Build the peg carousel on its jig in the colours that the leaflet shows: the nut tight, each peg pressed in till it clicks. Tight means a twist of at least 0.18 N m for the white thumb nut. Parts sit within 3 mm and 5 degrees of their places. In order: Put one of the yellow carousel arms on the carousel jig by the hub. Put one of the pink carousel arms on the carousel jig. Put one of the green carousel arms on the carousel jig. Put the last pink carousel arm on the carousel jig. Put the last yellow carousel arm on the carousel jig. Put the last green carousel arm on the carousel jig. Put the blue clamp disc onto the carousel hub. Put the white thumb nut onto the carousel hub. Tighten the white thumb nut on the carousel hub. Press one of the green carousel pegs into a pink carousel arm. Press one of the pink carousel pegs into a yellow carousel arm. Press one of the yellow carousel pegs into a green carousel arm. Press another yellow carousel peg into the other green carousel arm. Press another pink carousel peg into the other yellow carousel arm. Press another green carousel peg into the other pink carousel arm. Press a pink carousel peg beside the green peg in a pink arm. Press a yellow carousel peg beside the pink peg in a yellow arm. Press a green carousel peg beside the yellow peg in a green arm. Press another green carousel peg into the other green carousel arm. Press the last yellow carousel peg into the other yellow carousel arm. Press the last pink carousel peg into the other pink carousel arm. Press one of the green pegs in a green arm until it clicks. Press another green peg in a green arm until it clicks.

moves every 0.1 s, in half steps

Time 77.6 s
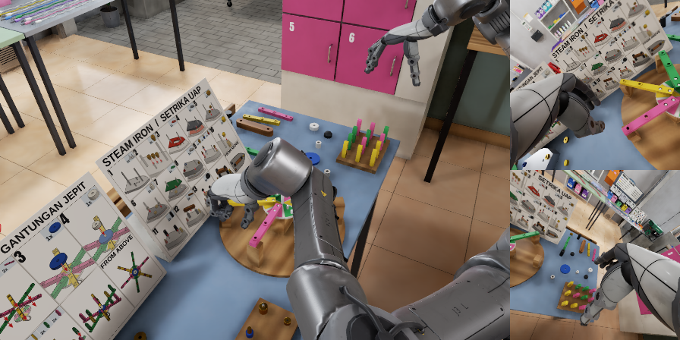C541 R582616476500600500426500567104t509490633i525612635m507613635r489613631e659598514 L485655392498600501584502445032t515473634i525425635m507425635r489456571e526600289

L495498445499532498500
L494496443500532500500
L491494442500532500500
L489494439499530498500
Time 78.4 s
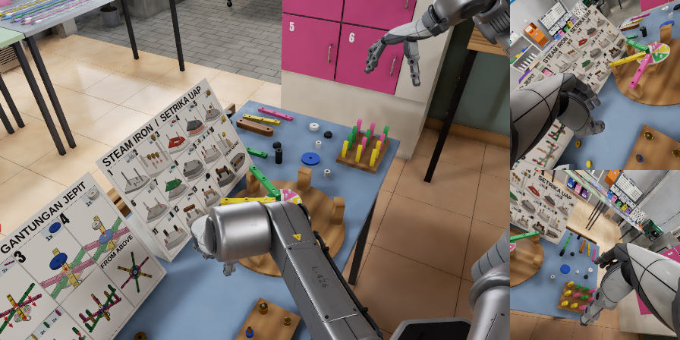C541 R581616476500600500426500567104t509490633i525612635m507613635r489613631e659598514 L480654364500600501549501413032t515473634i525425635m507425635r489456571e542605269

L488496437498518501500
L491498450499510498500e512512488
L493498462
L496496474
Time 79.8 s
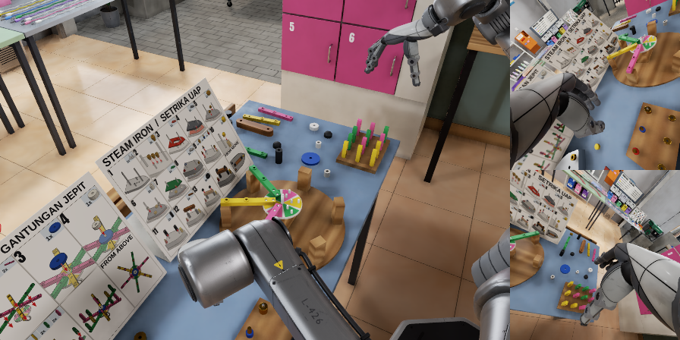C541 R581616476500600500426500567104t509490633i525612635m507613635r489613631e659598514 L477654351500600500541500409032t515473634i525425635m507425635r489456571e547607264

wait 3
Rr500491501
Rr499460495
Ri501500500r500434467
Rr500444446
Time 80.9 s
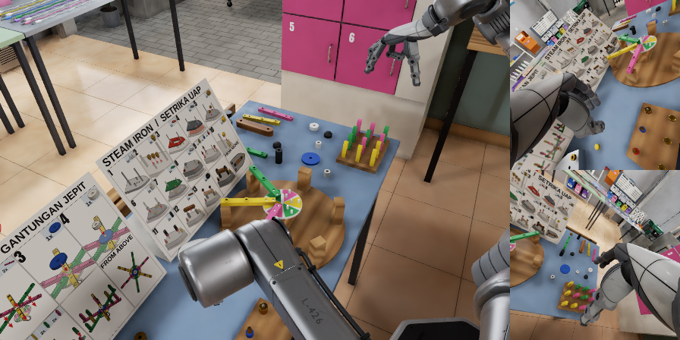C541 R581616476500600500426500567104t509490633i526612635m507613635r489542575e659598514 L477654351500600500541500409032t515473634i525425635m507425635r489456571e547607264

Rr500501496
R505502497497498499500
R507506491493498500500
R508510486489496497500e505506504
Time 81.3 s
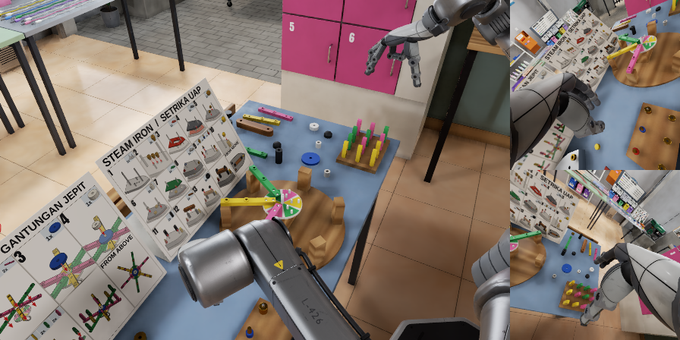C541 R582617475501600498425502566104t509490633i526612635m507613635r489543571e659599515 L477654351500600500541500409032t515473634i525425635m507425635r489456571e547607264

R511512479484494496500e509504504
R515514475479492496500e511510507
R516516469474492495500e512516509
R520516463466492495500e515518510
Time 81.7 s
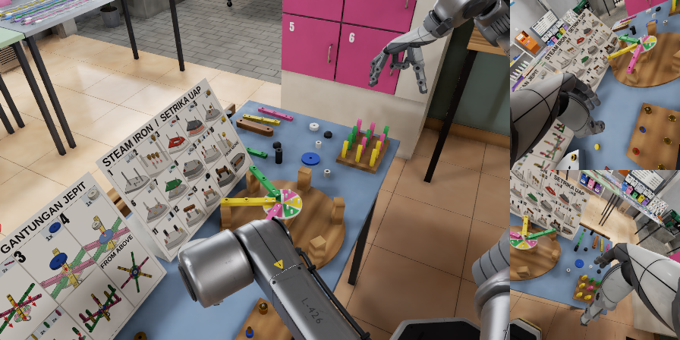C541 R584620468505598483422514561104t509490633i526612635m507613635r489543571e662600516 L477654351500600500541500409032t515473634i525425635m507425635r489456571e547607264

R523514456461490493500e520520509
R526508450455492492500e522522510
R528500446448494491500e522526510
R530490445444494492500e526526512
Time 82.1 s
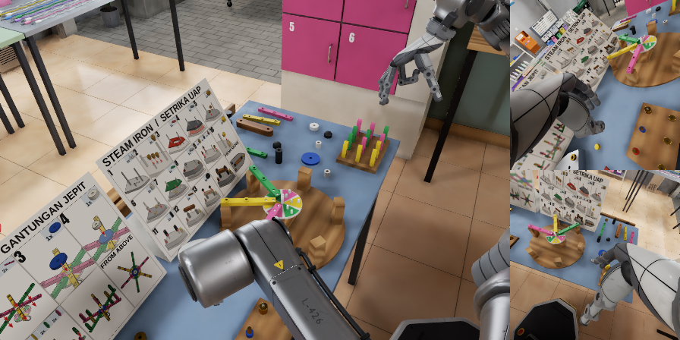C541 R589622458511590457420534550104t509490633i526612635m506613635r489543571e666604518 L477654351500600500541500409032t515473634i525425635m507425635r489456571e547607264

R528478446438498490500e531528512
R526462450431502490500e531530509
R521446457426506489500e534532510
R516430469422510486500e536530509
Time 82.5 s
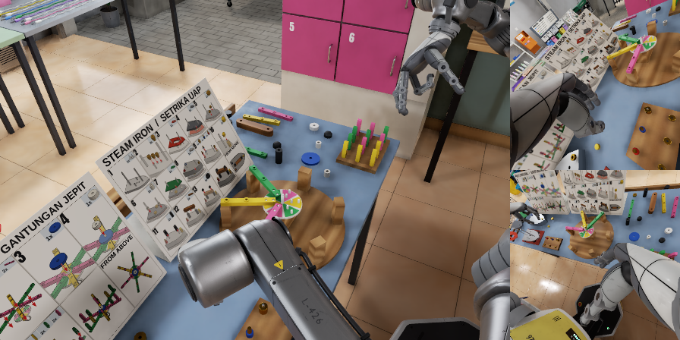C541 R595613444517553417424561523104t509490633i526612635m506613635r489543571e673610520 L477654351500600500541500409032t515473634i525425635m507425635r489456571e547607264

R506418487418516484500e540532509
R493408509413522483500e542532508
R481404535410526479500e544532507
R469404565408532476500e544532504
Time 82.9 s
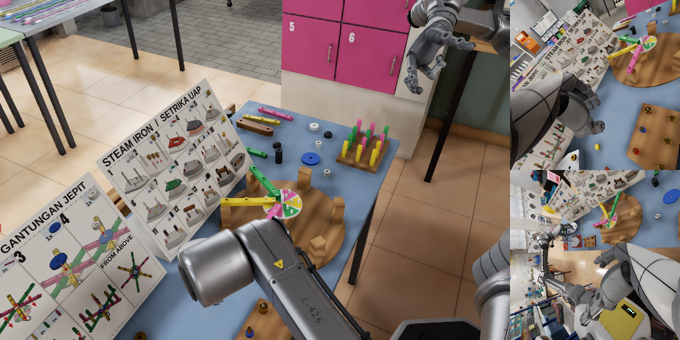C541 R593591444505492400434575491104t509490633i526612635m506613635r489543571e682615521 L477654351500600500541500409032t515473634i525425635m507425635r489456571e547607264

R457414596406536472500e548532502
R447432630404540469500e548528499
R441458659404544464500e550528498
R441490685404548460500e551526495
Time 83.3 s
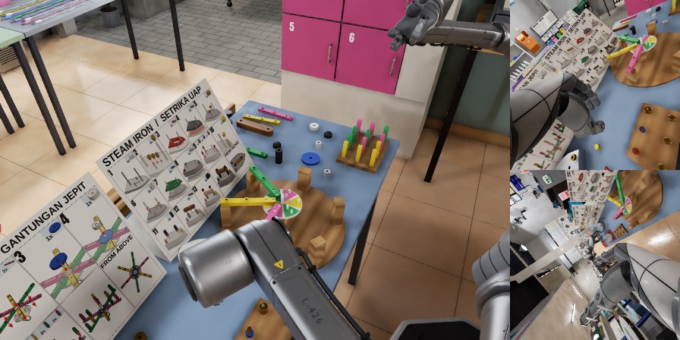C541 R580574472470434431444571456104t509490633i526612635m506613635r489543571e692620521 L477654351500600500541500409032t515473634i525425635m507425635r489456571e547607264

R448524704407554458500e551522492
R456556718417562459500e549516492
R471580723435574462500e548506490
R484590706457576460500e533500492
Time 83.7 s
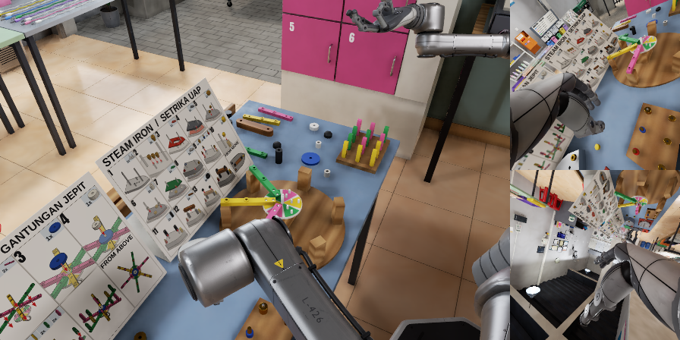C541 R568584522433426499439556444104t509490633i526612635m506613635r489543571e703622519 L477654351500600500541500409032t515473634i525425635m507425635r489456571e547607264

R489580672470568455500e508498498
R486556639469558453500e480498505
R479534608464548459500
R476520584458542462500e437494512
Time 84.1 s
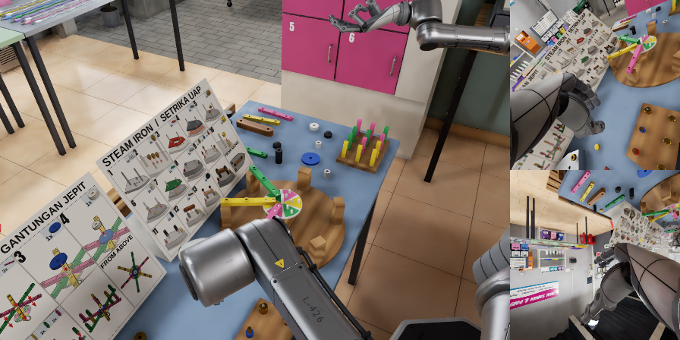C541 R564598552422451540437565457104t509490633i526612635m506613635r489543571e700621520 L477654351500600500541500409032t515473634i525425635m507425635r489456571e547607264

R478518564457538463500e430488512
R485520544457534463500e428482508
R491526531453530465500e429480506 L503498498
R496540521444530466500e425484503
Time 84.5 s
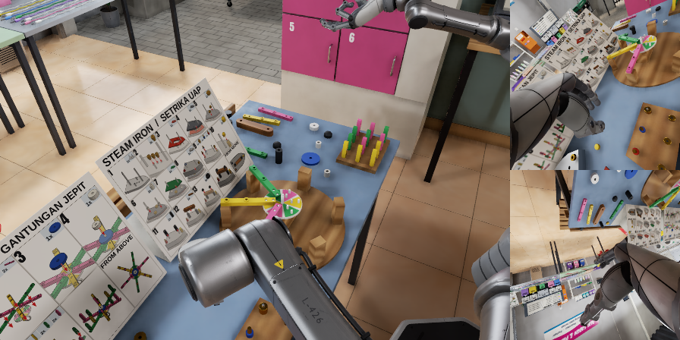C541 R560606567430495571444566450104t509490633i526612635m506613635r489543571e686618521 L477654351500600500541500409032t515473634i525425635m507425635r489456571e547607264

R499560514431532467500e419488502
R500582504418534468500e417494498
R501588486411534469500e415496495
R501582467415532472500
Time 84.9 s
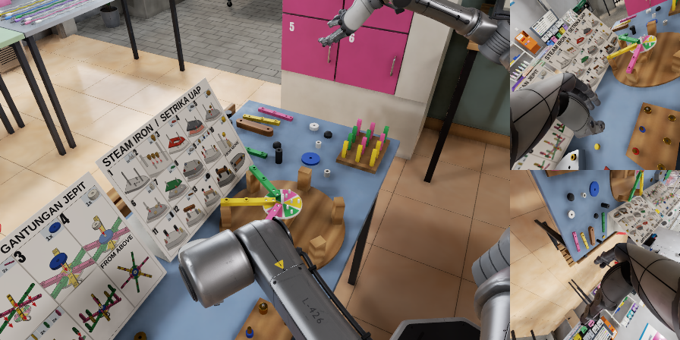C541 R560625568453553571444544430104t509490633i526612635m506613635r489543571e670616521 L477654351500600500541500409032t515473634i525425635m507425635r489456571e547607264

R503566451422526472500
R504548441431520471500
R503536440439516472500
R504526441445512475500
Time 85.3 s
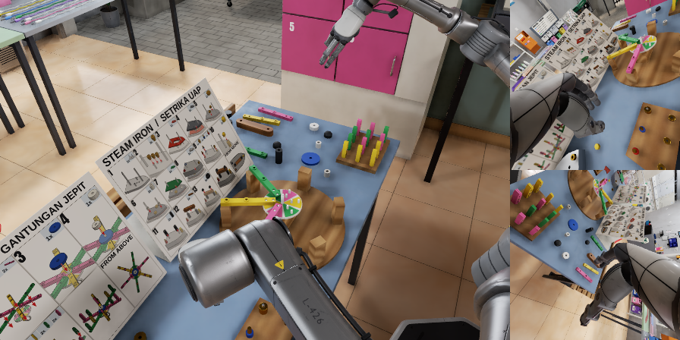C541 R561639555479590537438517424104t509490633i526612635m506613635r489543571e657616519 L477654351500600500541500409032t515473634i525425635m507425635r489456571e547607264

R505516446453510477500
R506510452463508480500
R506504459469504484500
R507500468476502487500
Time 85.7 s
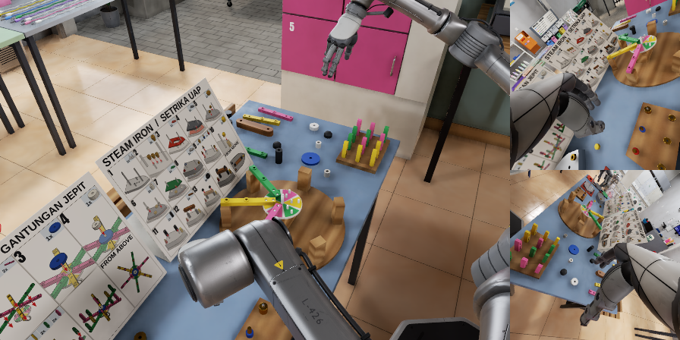C541 R562642543495599509435503424104t509490633i526612635m506613635r489543571e649616517 L477654351500600500541500409032t515473634i525425635m507425635r489456571e547607264

R504500476482502490500
R504500484489500493500
hold
hold
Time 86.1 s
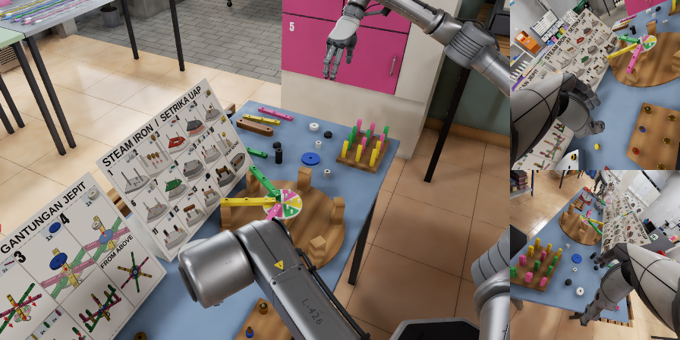C541 R563642539500600500435500424104t509490633i526612635m506613635r489543571e646616516 L477654351500600500541500409032t515473634i525425635m507425635r489456571e547607264

hold
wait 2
R506498499
hold
hold
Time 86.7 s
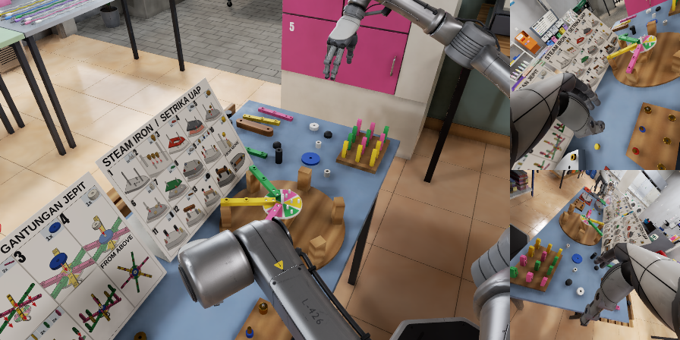C541 R563642539500600500435500424104t509490633i526612635m506613635r489543571e647616516 L477654351500600500541500409032t515473634i525425635m507425635r489456571e547607264

hold
R503496501 L503496501
R503488501e495486499 L503486501e493488504
R503472498e497470499 L503470501e493470504
R504456500e496456498 L504456500e496454505
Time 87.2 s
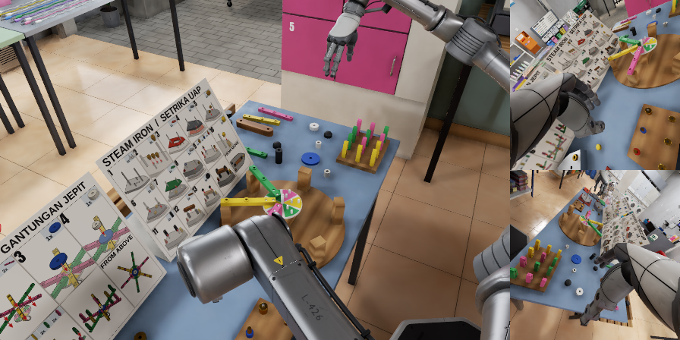C541 R563639539500600500435500424104t509490633i526612635m506613635r489543571e647613516 L477651351500600500541500409032t515473634i525425635m507425635r489456571e547605264

R504450500e492452495 L503450498e496452505
R504446500e491454496 L502444499e494454506
R504452500e492458498 L503452501e494456506
R502466499e495462499 L503464501e494456506
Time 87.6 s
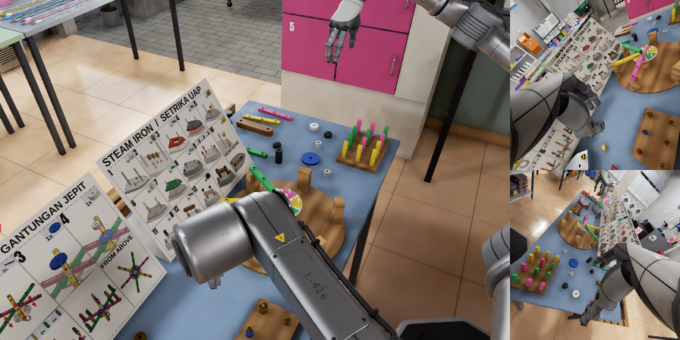C541 R563628539500600500435500424104t509490633i526612635m506613635r489543571e647602516 L477640351500600500541500409032t515473634i525425635m507425635r489456571e547595264

R502482499e497478499 L504480500e496470505
Le495490503
hold
hold
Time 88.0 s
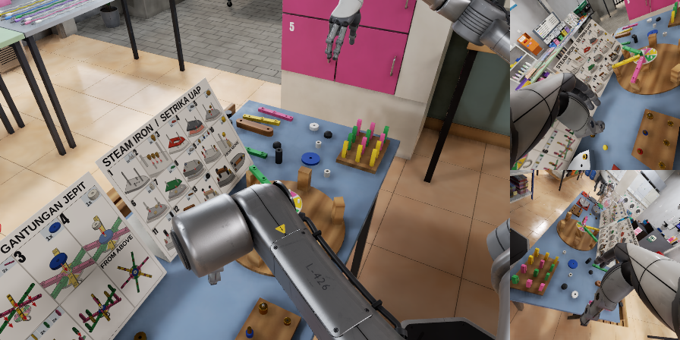C541 R563626539500600500435500424104t509490633i526612635m506613635r489543571e647600516 L477638351500600500541500409032t515473634i525425635m507425635r489456571e547591264

hold
hold
B504496504
B513489513
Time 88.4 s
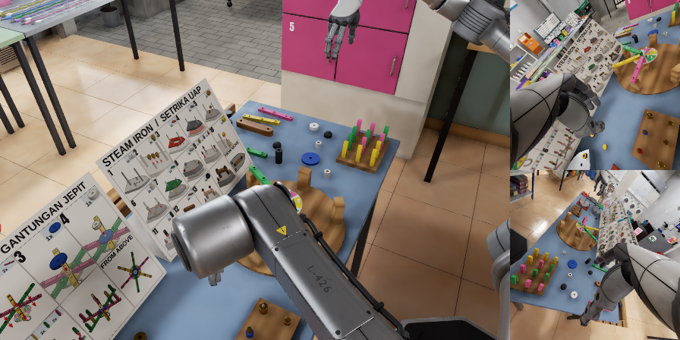C541 R561625539500600501436500424104t509490633i526612635m506613635r489543571e646600517 L477638350500600501542501409032t515473634i525425635m507425635r489456571e548591264

B523479524
R501506509 B533471532
B540466539
B543463542
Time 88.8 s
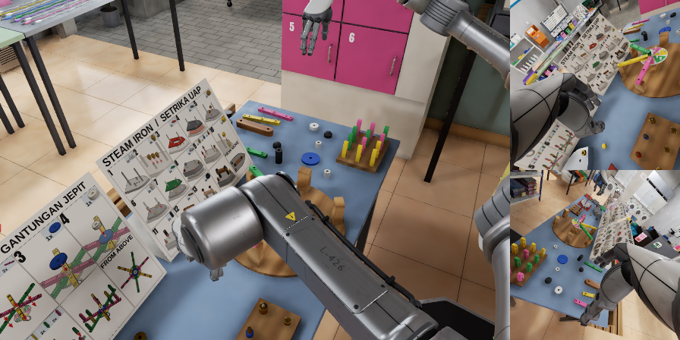C541 R541627550500600500444500417104t509490633i526612635m506613635r489543571e629600533 L477638353500600500551500414032t515473634i525425635m507425635r489456571e555591273

B542464542
B539467539
B532473532
L503498497 B522480522
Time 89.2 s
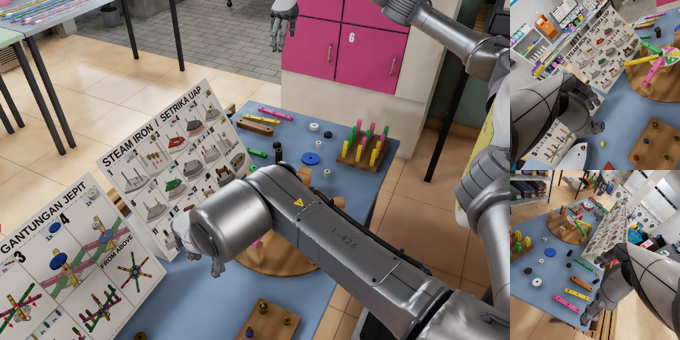C541 R519627557500600500453500412104t509490633i526612635m506613635r489543571e608599551 L476638354500600500560500420032t515473634i525425635m507425635r489456571e564592283

B511490511
hold
hold
hold
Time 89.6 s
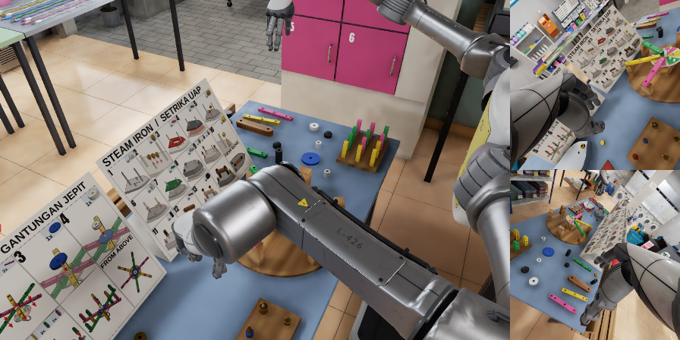C541 R517625556500600500454500411104t509490633i526612635m506613635r489543571e604599554 L477638353500600501561501421032t515473634i525425635m507425635r489456571e566592285

hold
hold
hold
hold
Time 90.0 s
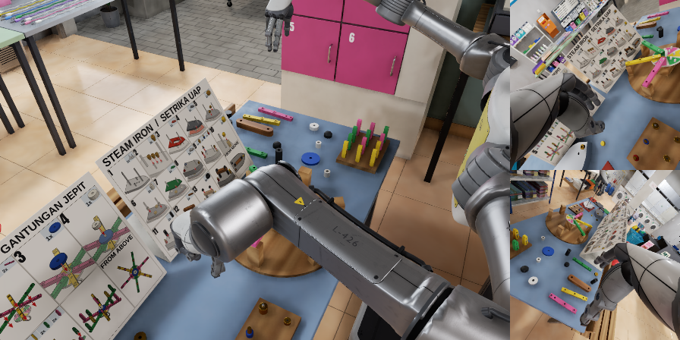C541 R517626557500600500454500411104t509490633i526612635m506613635r489543571e604599554 L477638353500600500561500421032t515473634i525425635m507425635r489456571e565591285

hold
hold
R503506501t500503501i500499500m500499500
R502512499t501506501i500495501m500496500
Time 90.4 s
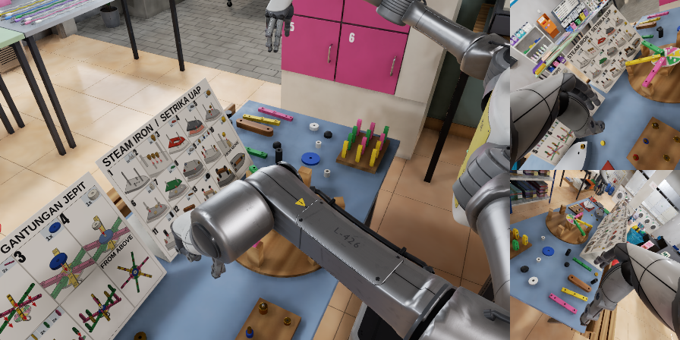C541 R517627557500600500454500411104t509491633i526611635m506612635r489543571e604600554 L477638353500600500561500421032t515473634i525425635m507425635r489456571e565591285

R502522499t501509500i500492500m500492500
R503530501t502510500i500490500m500490500
R503544501498500501500t502510500i500490500m500489500
R504556501t502510500i500490500m500489500
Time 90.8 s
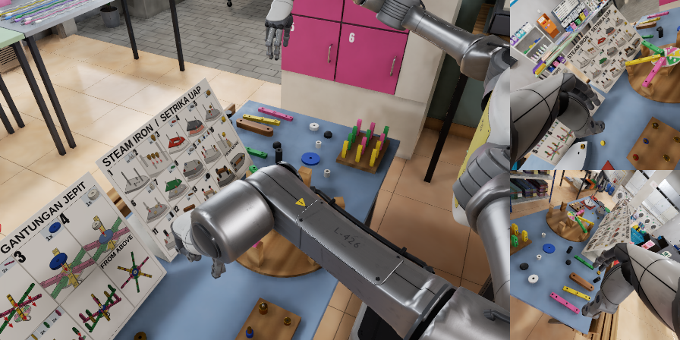C541 R516636556500600500454500411079t511504634i526599636m506600635r489543571e605604555 L477638353500600500561500421032t515473634i525425635m507425635r489456571e565591285

R504566501497500503500t502510500i500490500m500489500
R502574499t502511500i500489500m500489500
R502580499497500503500t502511500i500489500m500489500e506542506
R501582497t502510500i500489500m500489500e504540505
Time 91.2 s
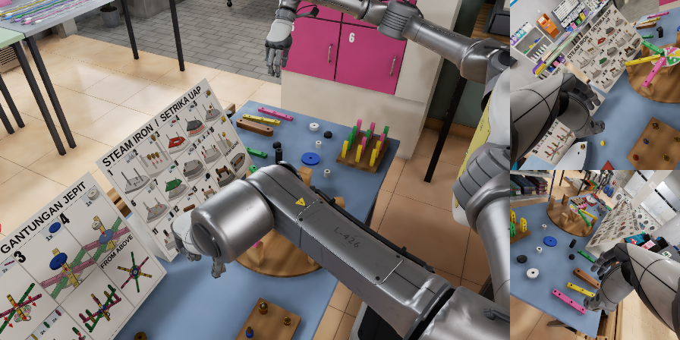C541 R516653556499600498454497411052t513517634i526585636m506586635r489543571e607613557 L477638353500600500561500421032t515473634i525425635m507425635r489456571e565592285

R500580500498502501500t501509500i500489500m500489500e500542500
R500580500496502501500t501508500i500495500m500495500e495544497
R501580502t500502500i500495500m500495500e494544495
R498578501499500503500t500502500i500497500m500496500e491544492
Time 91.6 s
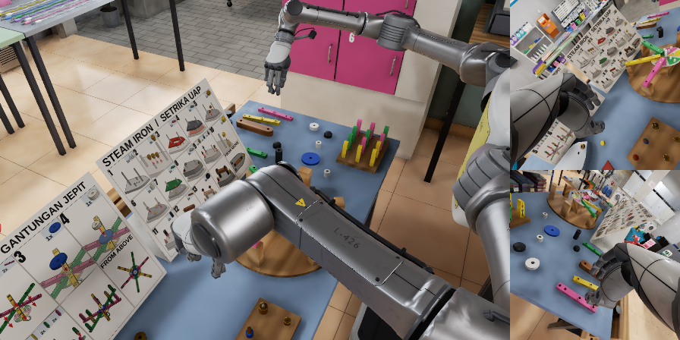C541 R515671556499600496453496412036t514524634i526577636m506577635r489543571e608623558 L477638353500600500561500421032t515473634i525425635m507425635r489456571e565592285

R499572498t500502500m500498500e493538492
R504560499t501515497i499492498m500493498r500501498
R504546501t500501500i500499500m500499500r500501500
R505536503t500505499i500497499m500496499
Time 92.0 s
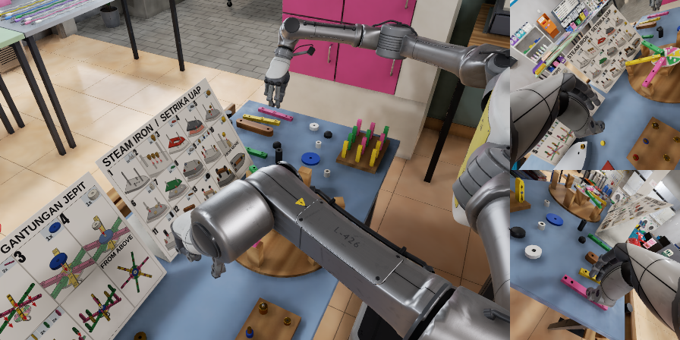C541 R515683556498600495454495412025t515531633i525572635m506573635r489544570e608630557 L477638353500600500561500421032t515473634i525425635m507425635r489456571e565591285

R503524501t499494502i500504501m500503501r500500501
R503514501t499497501
hold
R504500499
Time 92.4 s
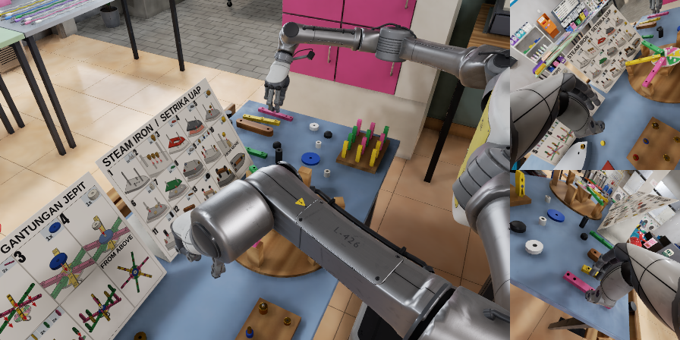C541 R515686556498600496454495412031t515527634i525574635m506575635r489544571e607632556 L477638353500600500561500421032t515473634i525425635m507425635r489456571e565591285

hold
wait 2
R503500501
R503504501
R500508500
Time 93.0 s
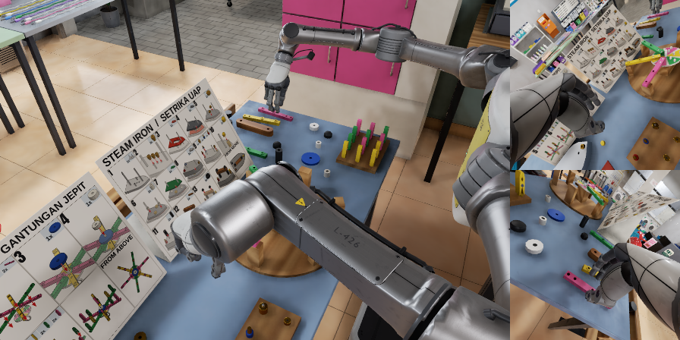C541 R515687557498600496454495412031t515527634i525574636m506575635r489544571e607632556 L477638353500600500561500421032t515473634i525425635m507425635r489456571e565591285

R500514500
R500518500
R502518499
R502516499
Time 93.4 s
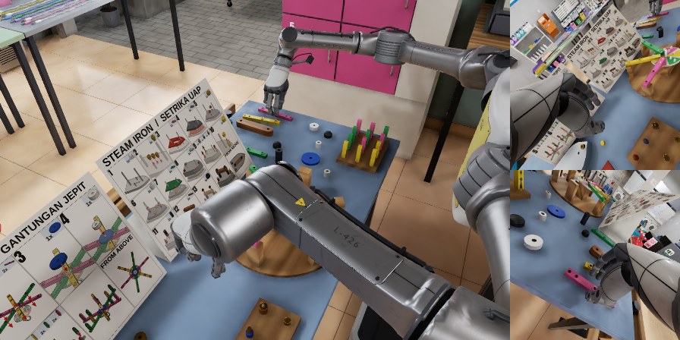C541 R515691556498600496454495412031t515527634i525574636m506575635r489544571e606634555 L477638353500600500561500421032t515473634i525425635m507425635r489456571e565591285

R504514501
R504510501
R504506499
R502502499
